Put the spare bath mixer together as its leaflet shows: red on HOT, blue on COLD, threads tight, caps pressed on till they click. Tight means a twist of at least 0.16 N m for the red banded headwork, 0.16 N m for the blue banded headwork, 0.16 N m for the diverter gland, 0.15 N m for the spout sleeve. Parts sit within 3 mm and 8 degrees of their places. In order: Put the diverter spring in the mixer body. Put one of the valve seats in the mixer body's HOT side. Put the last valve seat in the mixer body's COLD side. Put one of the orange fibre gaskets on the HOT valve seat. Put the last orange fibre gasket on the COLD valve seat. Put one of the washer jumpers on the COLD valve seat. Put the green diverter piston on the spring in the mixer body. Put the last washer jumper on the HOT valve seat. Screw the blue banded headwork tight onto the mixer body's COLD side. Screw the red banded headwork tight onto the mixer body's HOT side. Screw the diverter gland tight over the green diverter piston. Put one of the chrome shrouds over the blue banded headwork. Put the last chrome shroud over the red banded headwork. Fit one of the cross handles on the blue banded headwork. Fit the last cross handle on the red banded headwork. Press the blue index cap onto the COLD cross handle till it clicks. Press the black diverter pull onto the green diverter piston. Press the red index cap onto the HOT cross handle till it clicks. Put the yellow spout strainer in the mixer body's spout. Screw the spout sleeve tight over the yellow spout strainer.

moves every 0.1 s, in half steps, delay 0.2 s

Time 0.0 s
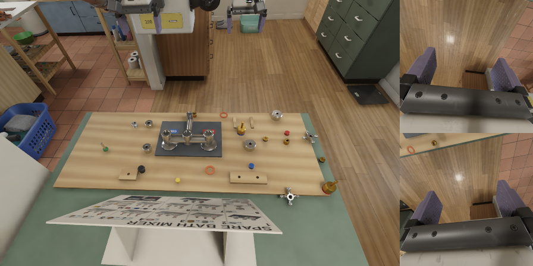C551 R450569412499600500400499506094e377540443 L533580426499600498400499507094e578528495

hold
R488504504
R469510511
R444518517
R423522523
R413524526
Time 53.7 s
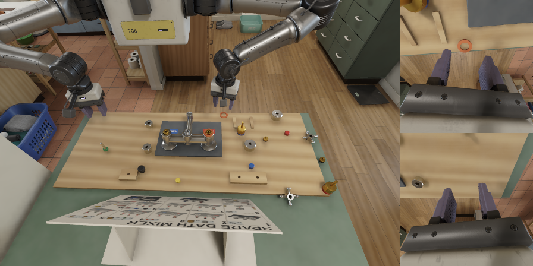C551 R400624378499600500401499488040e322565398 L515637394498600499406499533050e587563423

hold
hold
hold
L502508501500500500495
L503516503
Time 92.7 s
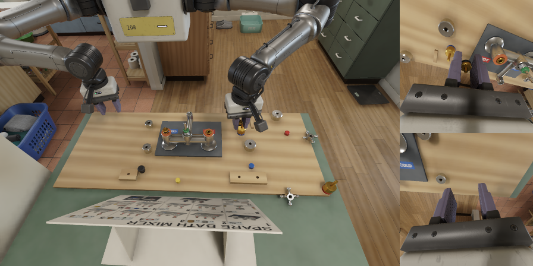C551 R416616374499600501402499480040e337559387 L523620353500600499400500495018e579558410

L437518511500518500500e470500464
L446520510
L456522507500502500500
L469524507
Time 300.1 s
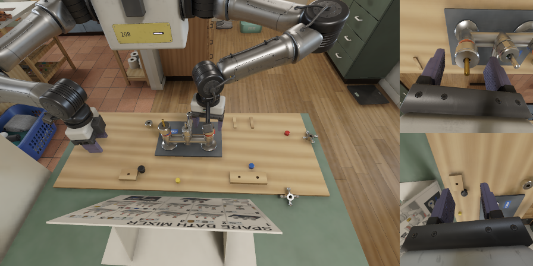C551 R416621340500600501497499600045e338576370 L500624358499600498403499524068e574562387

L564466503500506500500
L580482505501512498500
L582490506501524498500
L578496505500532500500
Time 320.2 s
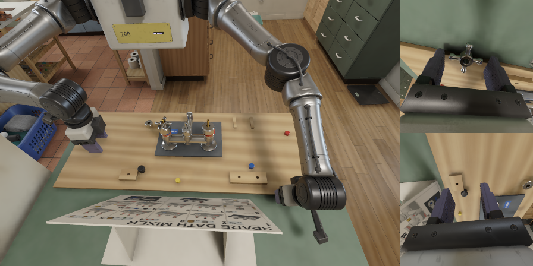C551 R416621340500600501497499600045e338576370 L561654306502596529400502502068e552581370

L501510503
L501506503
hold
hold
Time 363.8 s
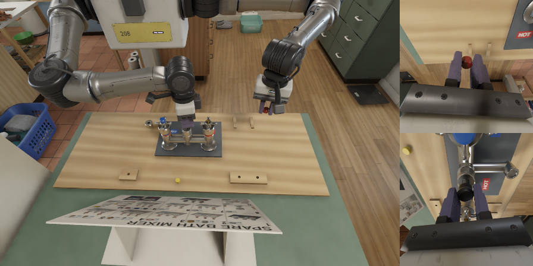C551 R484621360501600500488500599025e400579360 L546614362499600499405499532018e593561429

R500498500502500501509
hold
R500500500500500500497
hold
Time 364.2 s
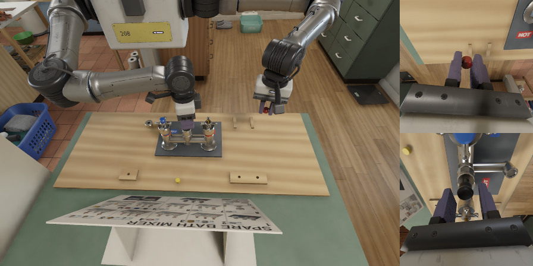C551 R484621360500600501488499599040e400579360 L546614362499600498405499532018e593561429

R501492498
R501484498
R500476496
R500472489500500500497
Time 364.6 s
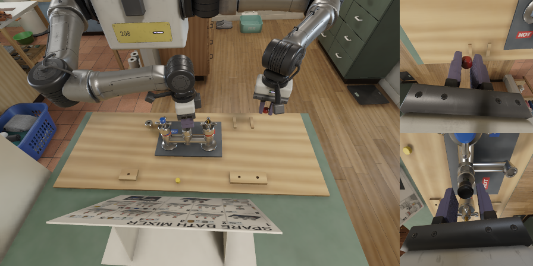C551 R484619360500600501488499599036e400578360 L546615362499600499405499532018e593561429

R496472472
R491478455
R484492439
R482506430
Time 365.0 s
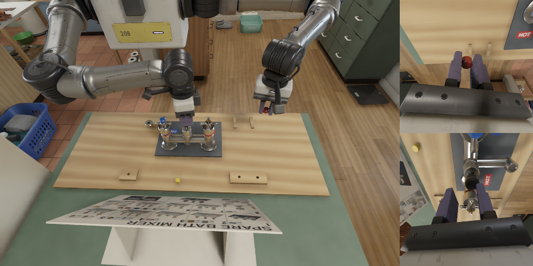C551 R483614356500600501488499599034e400575359 L546615362499600499405499532018e593561429

R480520429
R478530432
R479540437
R483548443
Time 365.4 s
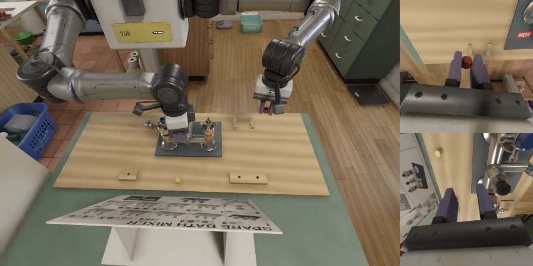C551 R479616341500600502488498599034e398574358 L546615362499600498405499532018e593561429

R486556451 L494498500
R487564460 L486496498
R488566467 L473496497
R491564475 L464496498
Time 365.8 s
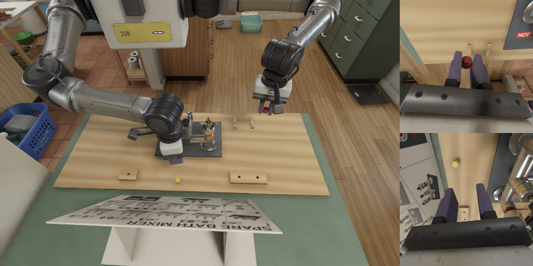C551 R476627329500600502488498599034e398577359 L545614362499600498405499532018e593561429

R496558483498500499500 L456494497
R498552490e505512504 L448492494e488494456
R499542493e508528508 L438492492
R499534493 L430490490
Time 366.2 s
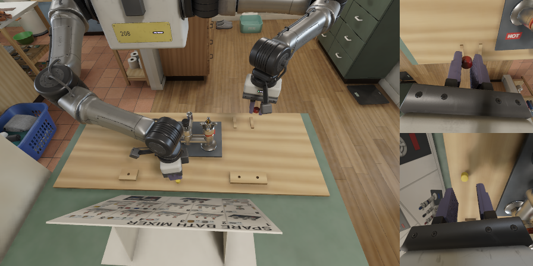C551 R474641324500600501488499599034e400584361 L536613361499600499405500532018e592561423

R501526498 L426494495
R498516499 L427496493
L428498491
L427500493
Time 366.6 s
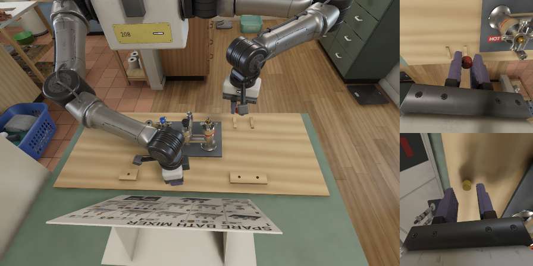C551 R474647323500600501488499599034e401588362 L521612360499600499405500532018e588560410

L435502495
L446504495e469496450
R502500501 L458506496e474494459
L467508497
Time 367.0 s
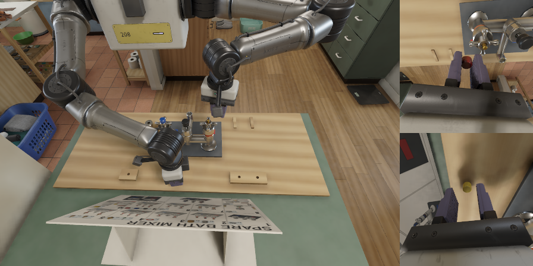C551 R474648323500600501488499599034e401589363 L507612358499600498405500532018e581560396

L477506499
L484504498
L492504499
hold
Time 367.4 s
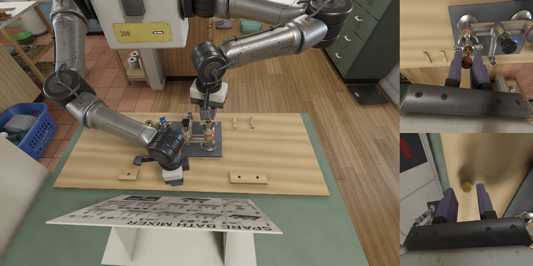C551 R474648323500600501488499599034e402589363 L500613358499600499405499532018e576560389

L500500500
hold
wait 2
L500506500
L500512500
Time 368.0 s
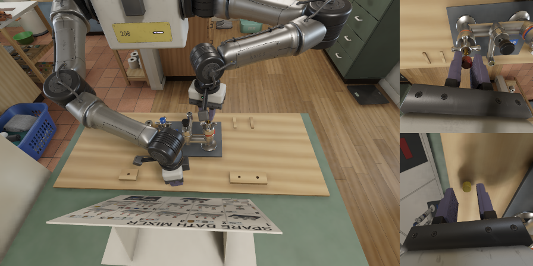C551 R474648323500600501488499599034e402589363 L499613357499600499405499532018e575560388

L500514500
L502512501
L502510501
L500510500
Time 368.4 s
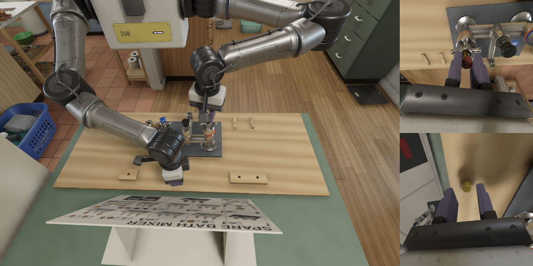C551 R474648323500600501488499599034e402589363 L499616357499600499405499532018e575561388

L500508500
L500506500
L500506500
L500508500
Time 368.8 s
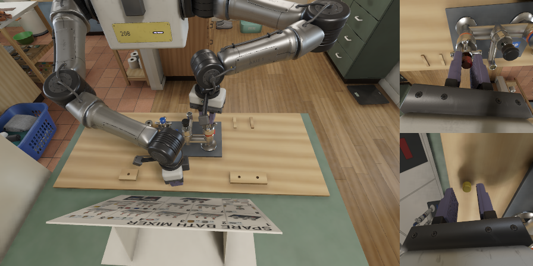C551 R474648323500600501488499599034e402589363 L499618357499600498405499532018e575562388

L499508502
L499506502
L500506500
R500500500 L500506500
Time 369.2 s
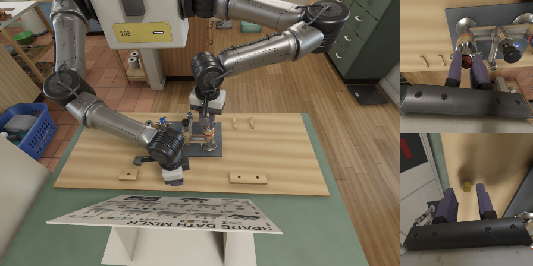C551 R474648323500600501488499599034e402589363 L499619358499600498405499532018e575563388

L500508500
hold
hold
hold
L499508502
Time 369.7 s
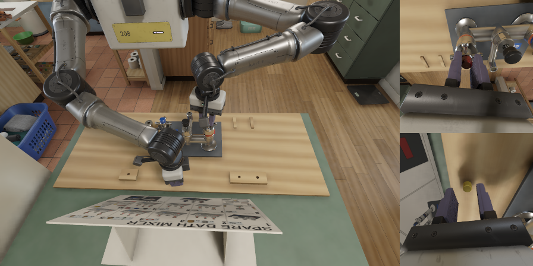C551 R474648323500600501488499599034e402589363 L499620357499600498405499532018e575563388

L499510502
L499512502
L499514502
hold
hold
L499510502
L499506502
L499504502
L499502502
hold
hold
L499502502500502500509
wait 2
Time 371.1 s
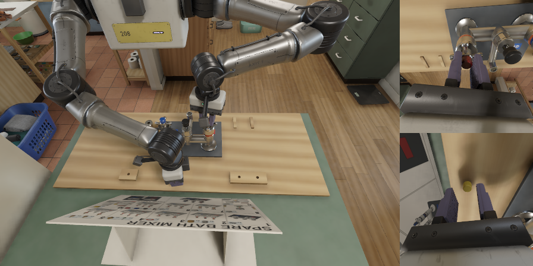C551 R474648323500600501488499599034e402589363 L499620357499600498405500532018e575563388

hold
L499500502
L499498502
L499496502
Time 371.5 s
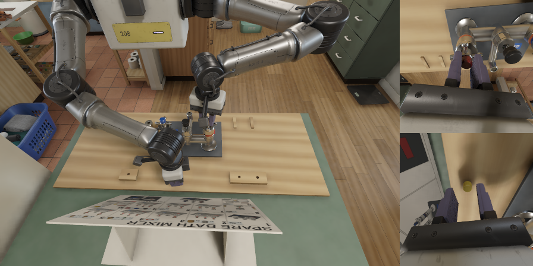C551 R474648323500600501488499599034e402589363 L499620357499600498405500533019e575563388

L499494502502500501509
hold
L500494500
hold
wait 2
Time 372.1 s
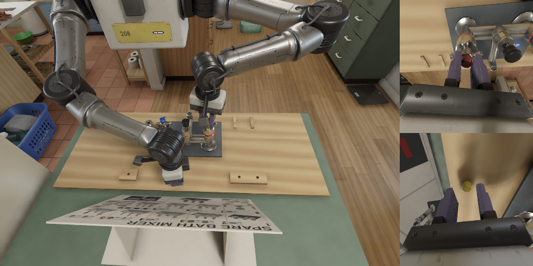C551 R474648323500600501488499599034e402589363 L499619358499600499405499533019e575563388

R500506500 L500496500500500500540
R500512500 L500496500500500500540
R501516503 L500492500500500500540
R502514501 L501484498500500500540
R500514500 L504474500500500500540
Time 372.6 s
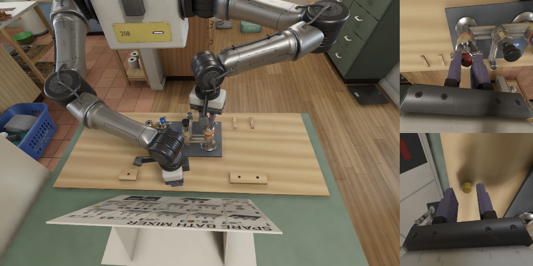C551 R474649323500600501488499599034e402589363 L499619358499600499405499533019e575563388

R500514500 L513470501500500500532
R502512501 L529470503500504500500
R502510501 L545472501500508500500
L557474504500518500500
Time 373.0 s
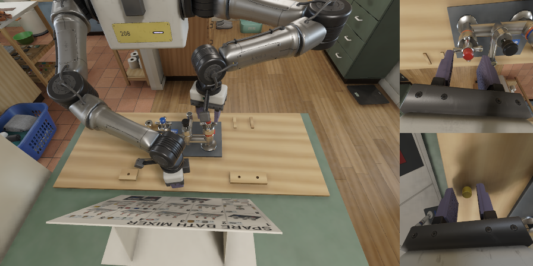C551 R474652323500600501488499599034e403591364 L501614358499600499405499532046e576561389

R500504500 L559478505500528500500
L556484506500532500500
L553488507500532500500
L553490507500532500500
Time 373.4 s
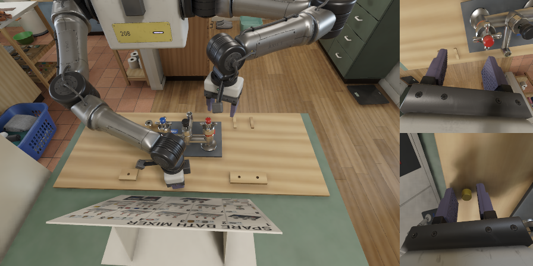C551 R474654324501600501488499599034e403591364 L512608358498600499411499545060e583559400

L553490507500532500500
L558492507501532498500
L562492507501530498500
L569492507500526500500
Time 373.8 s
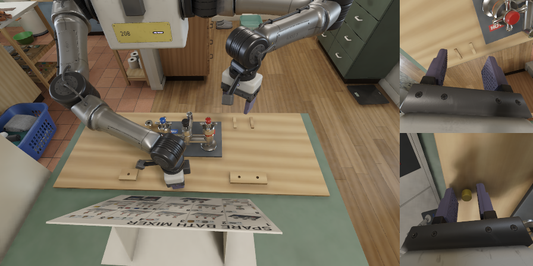C551 R474654324500600501488499599034e403591364 L523605360498600499424499565060e588559411

L573490507500522500500
L569494507498514499500
L560496506498506499500
L550498504
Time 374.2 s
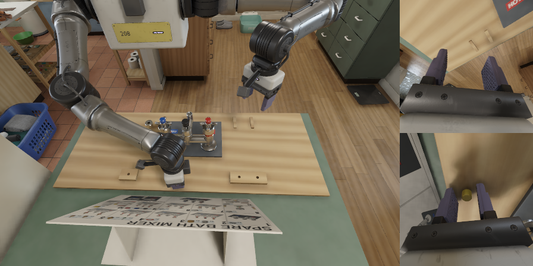C551 R474654324500600501488499599034e403591364 L537604361498600500439499579060e592559424

L540500502
L530500502
L519500501
L509500499
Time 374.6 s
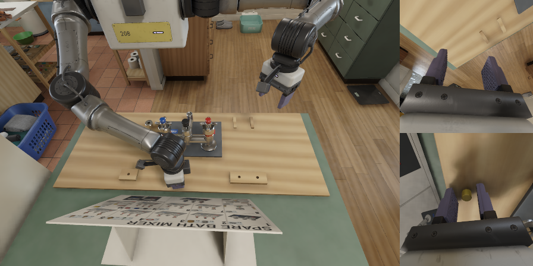C551 R474654324500600501488499599034e403591364 L548603362498600499441499581060e594559433

L503500499
hold
hold
R500500500500500500497
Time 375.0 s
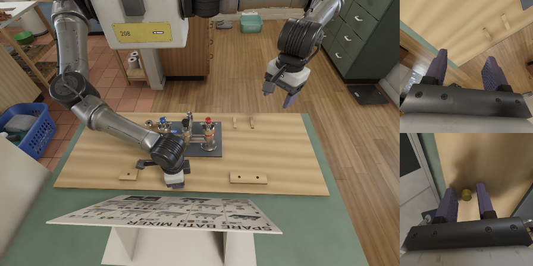C551 R474654323500600501488499599034e403591364 L551603362498600499441499581060e594559434

R500500500500500500508
hold
R500500500500500500497
hold
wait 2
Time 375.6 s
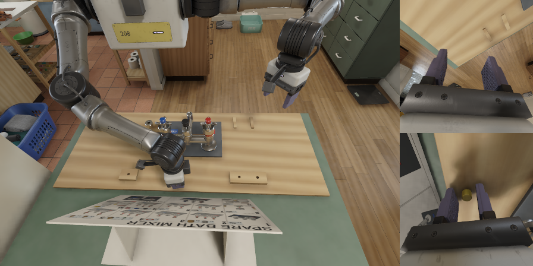C551 R474654323500600501488499599032e403591364 L551603363498600499441500581060e594559434

hold
R500500500500500500497
hold
R500500500500500500497
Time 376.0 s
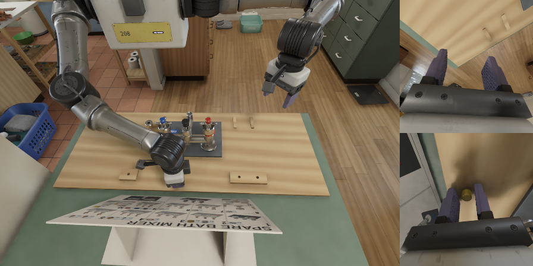C551 R474654324500600501488499599025e403591364 L551603363498600499441500581060e594559434

hold
R500500500500500500497
hold
R500500500500500500497
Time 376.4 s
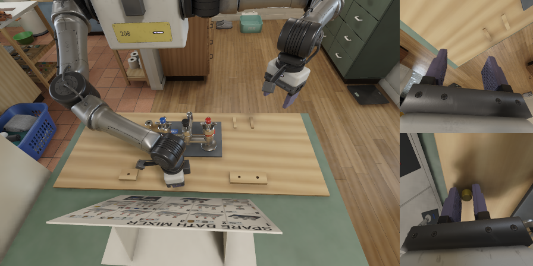C551 R474654324500600501488499599019e403591364 L551603362498600499441500581060e594559434

hold
R500500500500500500497
hold
hold
hold
hold
hold
R500500500500500500495
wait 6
R500496500
